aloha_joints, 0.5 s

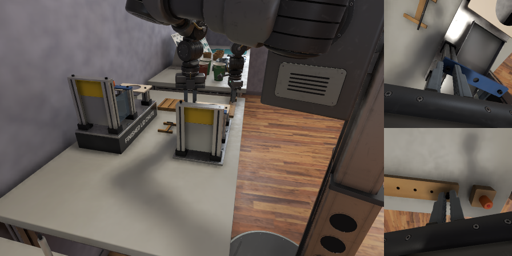R joints 85 60 -122 90 -55 -3 -98, 453 -504 835, 0 -1 -100, 62 -79 1, 9. L joints 97 -8 -109 90 -70 7 -49, 459 -45 961, 0 0 -100, -84 -54 0, 20. Torso joints 805. Base. Camera 14 666 1301, 46 -75 -47, -85 -53 1
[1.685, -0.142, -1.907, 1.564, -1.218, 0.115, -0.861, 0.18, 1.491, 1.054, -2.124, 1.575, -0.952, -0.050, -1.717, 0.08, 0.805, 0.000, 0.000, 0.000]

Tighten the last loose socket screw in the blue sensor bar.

[1.677, -0.142, -1.894, 1.559, -1.235, 0.106, 0.321, 0.18, 1.491, 1.054, -2.124, 1.575, -0.952, -0.050, -1.716, 0.00, 0.806, 0.000, 0.000, 0.000]
